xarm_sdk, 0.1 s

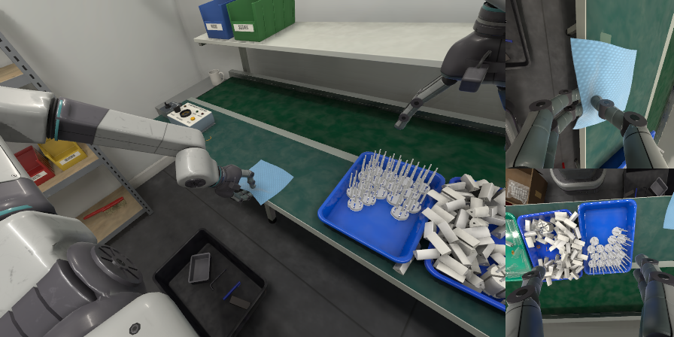R 630 72 276, 0 0 -100, 0 100 0, 126, tips 0 -75 146, 12 74 147, -12 74 147. L 470 461 22, 55 -1 -83, 83 -4 55, 5, tips 0 10 146, 12 -14 146, -12 -10 147. Camera 207 65 552, 43 58 -69, 67 -72 -19
right.set_servo_cartesian([630.1, 71.8, 275.5, -179.9, -0.1, 179.9])
right.set_gripper_position(850)
right.move_thumb(0.0, -74.9, 145.6)
right.move_index(11.5, 73.6, 146.7)
right.move_middle(-11.5, 73.6, 146.7)
left.set_servo_cartesian([470.3, 460.5, 21.7, 146.3, -0.5, 87.9])
left.set_gripper_position(32)
left.move_thumb(0.0, 9.8, 145.6)
left.move_index(11.5, -14.2, 146.4)
left.move_middle(-11.5, -9.6, 146.6)

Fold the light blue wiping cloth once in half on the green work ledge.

right.set_servo_cartesian([630.4, 71.6, 275.4, -179.9, -0.1, 179.9])
left.set_servo_cartesian([474.7, 459.5, 24.3, 155.9, -0.2, 87.9])
left.set_gripper_position(0)
left.move_thumb(0.0, 4.4, 145.5)
left.move_index(11.5, -14.8, 146.6)
left.move_middle(-11.5, -4.6, 146.5)
